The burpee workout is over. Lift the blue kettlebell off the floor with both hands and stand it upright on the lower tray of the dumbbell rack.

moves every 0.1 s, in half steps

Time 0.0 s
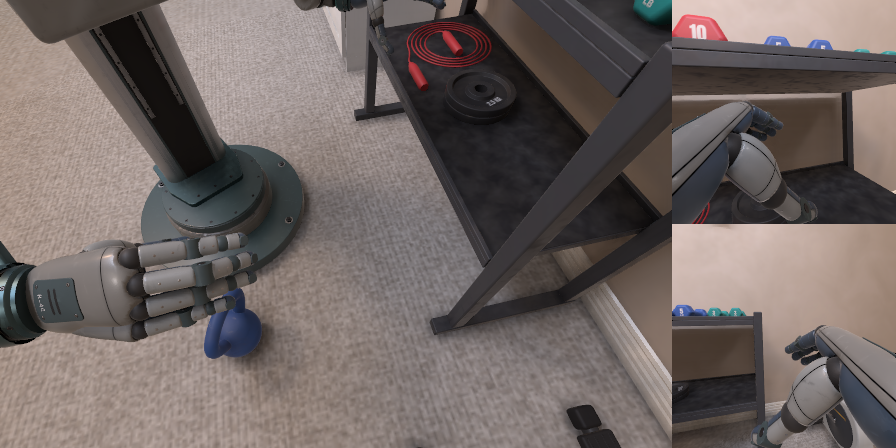C559 R462573284561556557579448467093t515490622i521603619m504605623r487605619l472601598e355508292 L531585409560554441423559476093t515510622i521397619m504395623r487394619l472398598e487519372

hold
R497504499501500502500 L505506488501500506500
R494508497504498502500 L512516470502500515500
R490514494505498504500 L518522455501502522500
R486518492507498505500 L518530443501504530500
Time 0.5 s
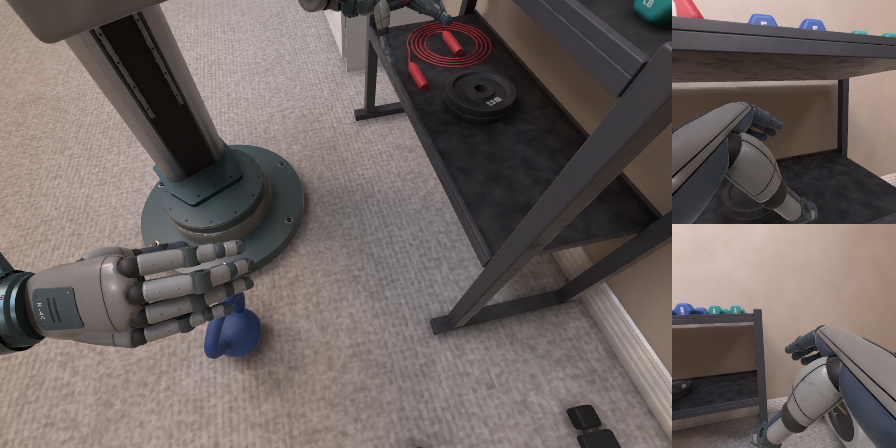C559 R460575284559555559580451466093t515490622i521603619m504605623r487605619l472601598e355508292 L533590401552562441416549477093t515510622i521397619m504395623r487394619l472398598e490509376

R483520491508498507500 L513532439500506535500
R482522492508496507500 L504532444496508537500
R480522493510496506500 L495532452493510536500
R480522493510496506500 L487532459490510534500
R478522494510496506500 L476530467486510531500
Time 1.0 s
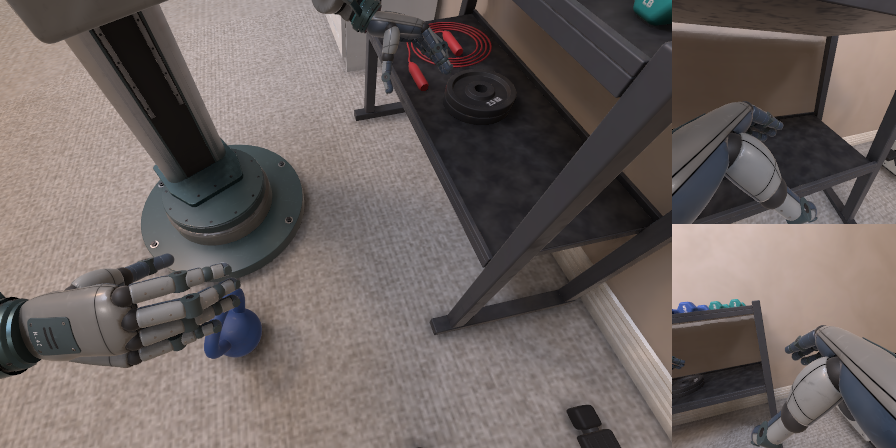C559 R455581282553553566584459465093t515490622i521603619m504605623r487605619l472602598e356511292 L532599387525570433403517482093t515510622i521397619m504395623r487394619l472398598e493494387

R478522494510496506500 L466528474483512531500
R477522493510494506500 L456526480480512530500
R475522494510494506500 L447524485477512527500
R476520495510496506500 L438522490475512524500
R474520495510496506500 L429520493472512523500
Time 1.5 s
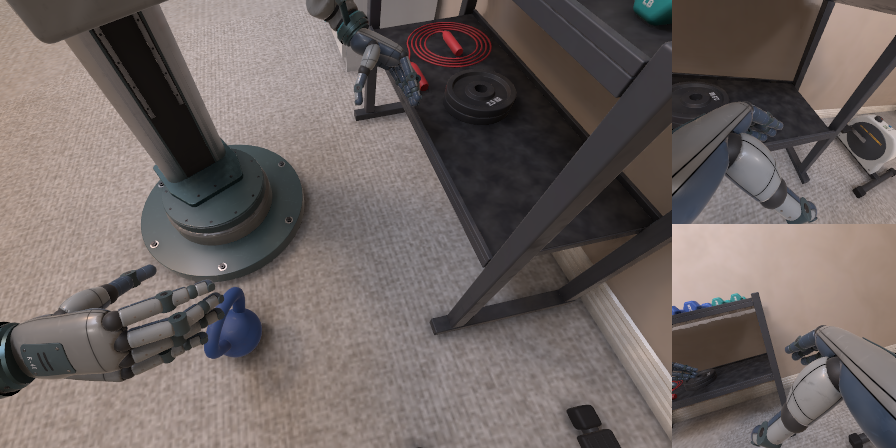C559 R448587280548549573588467465093t515490622i521603619m504605623r487605619l472602598e357514291 L516605381500557418401489493093t515510622i521397619m504395623r487394619l472398598e499498392

R472520496510494506500 L419518496471510522500
R472522496512494505500 L408516498470510520500
R471522494512494505500 L401514497468508516500
R469520495512494505500 L397512495469506514500
R469520495512496505500 L394510493469504511500
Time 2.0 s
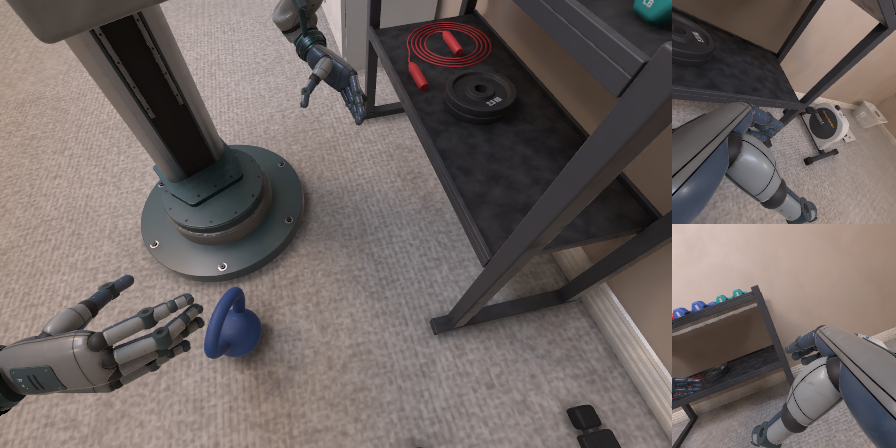C559 R439592279541542581591475466093t515490622i521603619m504605623r487605619l472602598e357519290 L489608380486531406404473505093t515510622i521397619m504395623r487394619l472398598e509518399

R471518494512496505500 L396506489472502507500
R470520497512494505500 L395504483477500504500
R470518497512494505500 L394500476479498500500
R469518495512496505500 L397498470483494498500
R471518494512496505500 L403498464486492496500e468618568
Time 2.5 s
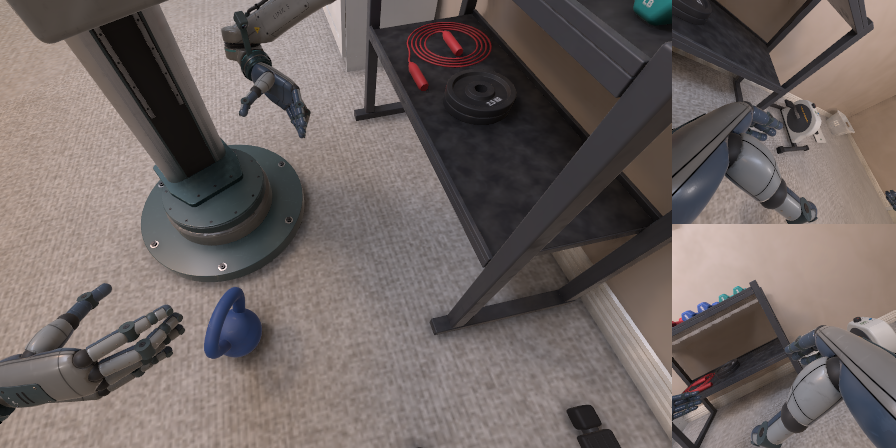C559 R431597278536534587593483468093t515490622i521603619m504605623r487605619l472602598e357525290 L461608373490511401404472507093t515510622i521397619m504395623r487394619l472398598e511549418

R471518494512496505500 L407496455492490493500e449616551
R473516493512496505500 L410494446497486490500e430614539
R472516491512496505500 L412492436501484490500e413612530
R471518494513496506500 L419494429505482488500e400604515
R471518494513498506500 L423492420509480488500e382596504
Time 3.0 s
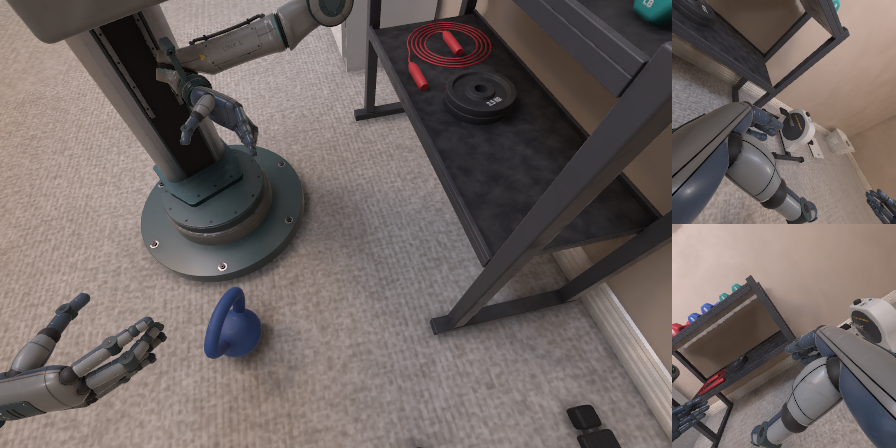C559 R423602276532525591595492469093t515490622i521603619m504605623r487605619l472602598e358532291 L438607356507510401402482491093t515510622i521397619m504395623r487394619l472398598e489580429

R474516492510498506500 L429490414513478486500e370580492
R474514492509496504500 L438492409517478485500e369562474
R477514493509498504500 L446492407518476487500e371544457
R480512493509498504500 L455492415519478489500
R485508495506498503500 L467494431517484490500
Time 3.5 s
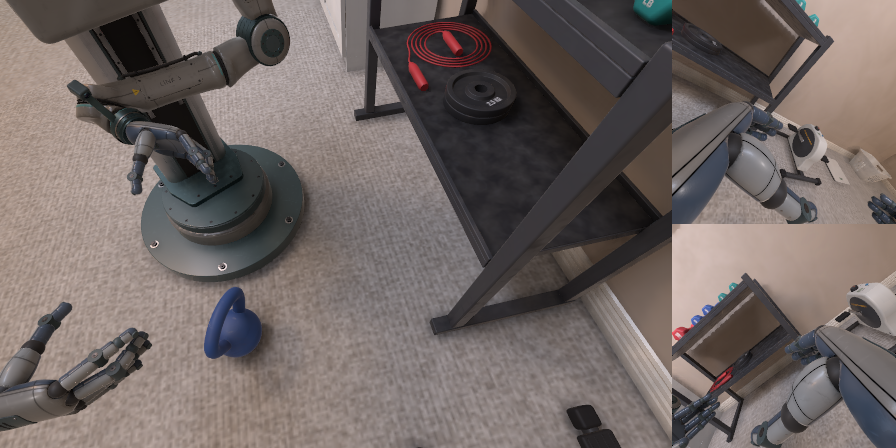C559 R416605274529518594596499471093t515490622i521603619m504605623r487605619l472602598e358538292 L425605333530522407405497468093t515510622i521397619m504395623r487394619l472398598e455595421

R489506497504498502500 L480496454510490494500
R495504499 L490498478
L497498495503500501500
hold
hold
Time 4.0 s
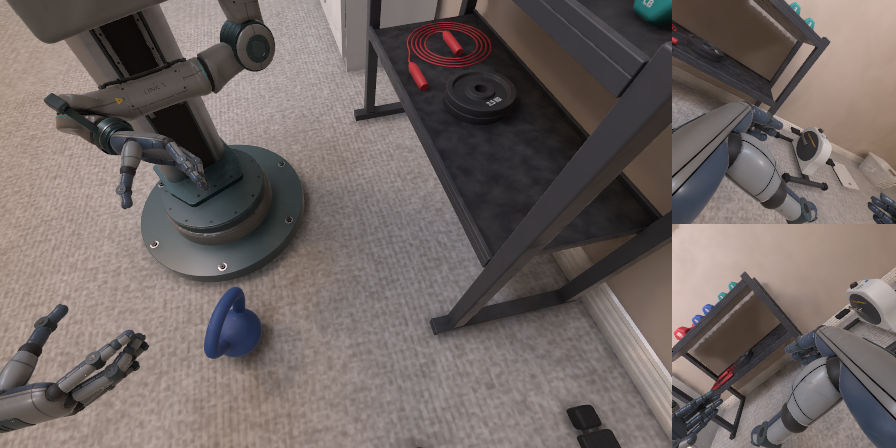C559 R415605274528517594596500471093t515490622i521603619m504605623r487605619l472602598e358540292 L423604328534525409406500465093t515510622i521397619m504395623r487394619l472398598e447596417

R500502500 L497502499
R500506500e502504499 L499508498e502508499
R500514500e502512499 L500516500e502516499
R502524499e500522500 L500524500e500524500
R500530500e500530500 L500530500e500530500
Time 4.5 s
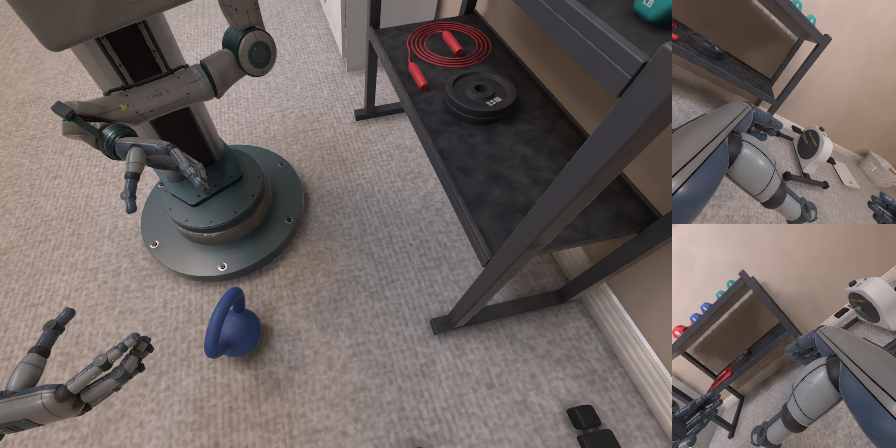C559 R415610274528518594596500471093t515490622i521603619m504605623r487605619l472602598e359543292 L423609328534525409406500465093t515510622i521397619m504395623r487394619l472398598e447599417

R500538500e500536500 L500536500e500536500
R500544500e501544502 L500544500e500540500
R500550500e504550502 L500550500e502540499
R500548500e503548501 L500548500e502540499
R500544500e500542500 L500544500e502540499
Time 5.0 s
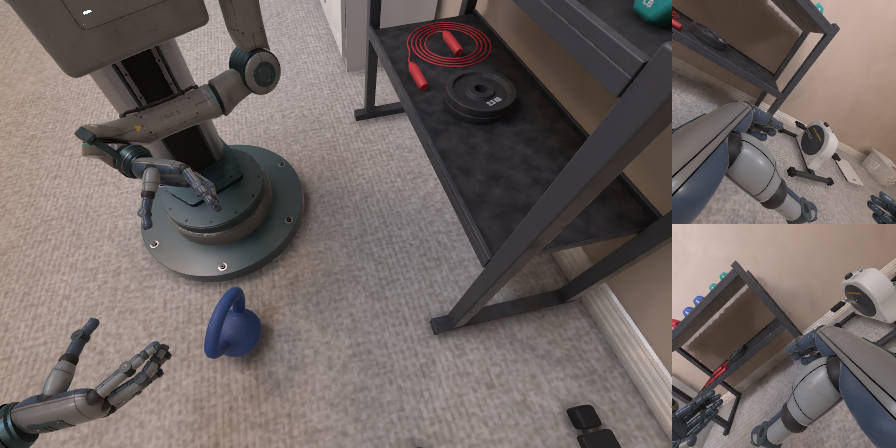C559 R415622274528517594596500471093t515490622i521603619m504605623r487605619l472602598e359556292 L423621328534525409406500465093t515510622i521397619m504395623r487394619l472398598e447610417

R500540500e500540500 L500540500e500540500
R500540500e500538500 L500538500e500540500
R500542500e500540500 L500540500e500540500
R500538500e497538499 L500538500e500540500
R500540500e499538498 L500540500e500540500
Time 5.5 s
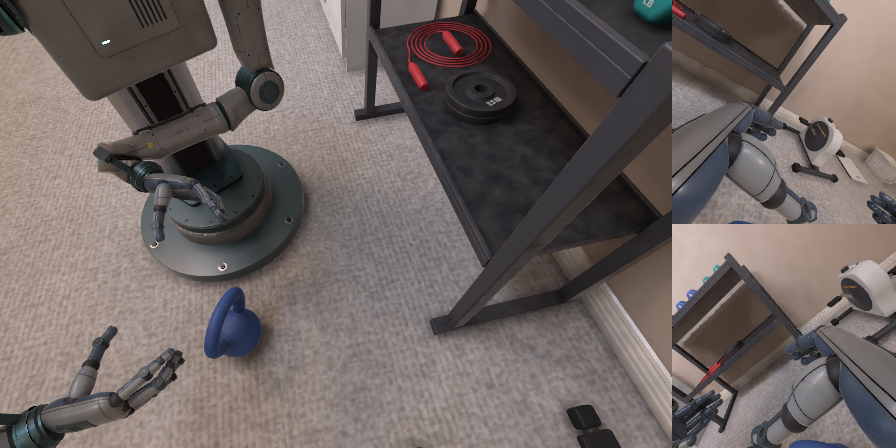C559 R415633274528517594596500471093t515490622i521603619m504605623r487605619l472602598e359567292 L423633328534525409406500465093t515510622i521397619m504395623r487394619l472398598e447621417

R500540500e500538500 L500540500e498542501
R500540500e500540500 L500540500e500540500
R499538498e500538500 L500538500e500540500
R500542500e500542500 L500542500e500540500
R500542500e500540500 L500542500e500540500
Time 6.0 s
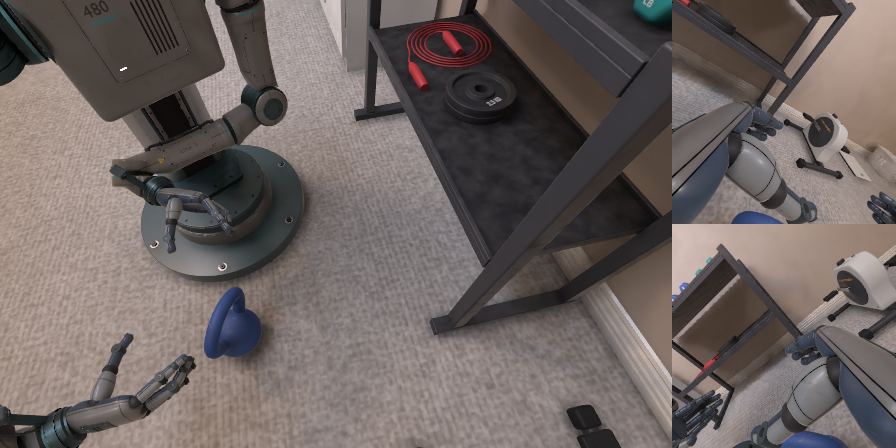C559 R415645274528517594596500471093t515490622i521603619m504605623r487605619l472602598e360578292 L423644328534525409406500465093t515510622i521397619m504395623r487394619l472398598e447632417

R500538500e497538499 L500538500e500540500
R502538499e500538500 L500538500e500540500
R500540500e500540500 L500540500e500542500
R500544500e500542500 L500542500e500542500
R500542500e500542500 L500542500e500542500
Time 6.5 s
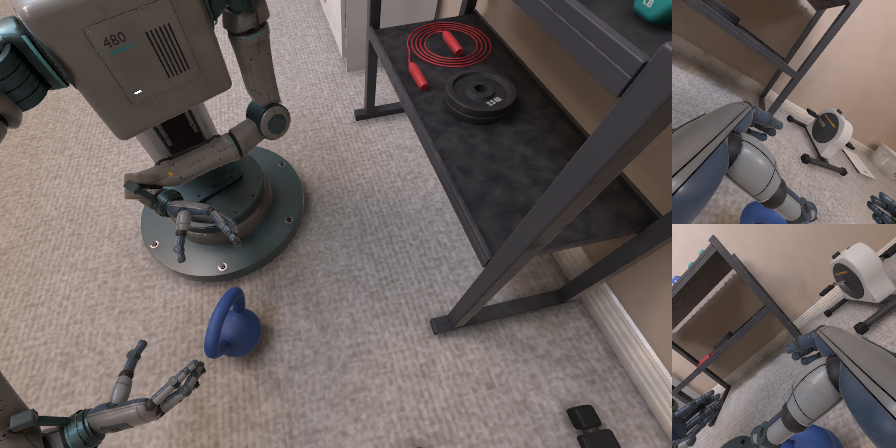C559 R415656274528518594596500471093t515490622i521603619m504605623r487605619l472602598e359590292 L423655328534525409406500465093t515510622i521397619m504395623r487394619l472398598e447643417

R500540500e497538499 L500540500e498542501
R500542500e500542500 L500544500e500542500
R500542500e500542500 L500542500e500542500
R500540500e499538498 L500540500e500542500
R500542500e500542500 L500542500e500542500
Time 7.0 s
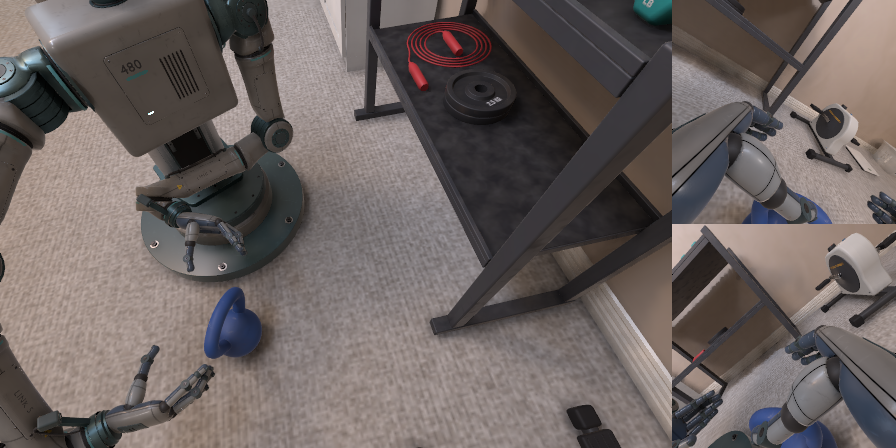C559 R415668274528518594596500471093t515490622i521603619m504605623r487605619l472602598e359601292 L423667328534525409406500465093t515510622i521397619m504395623r487394619l472398598e447655417

R500544500e500542500 L500544500e500542500
R500542500e500540500 L500540500e500542500
R500540500e497540499 L500540500e500542500
R500540500e497540499 L500542500e500542500
R500536500e497536499 L500538500e498542501
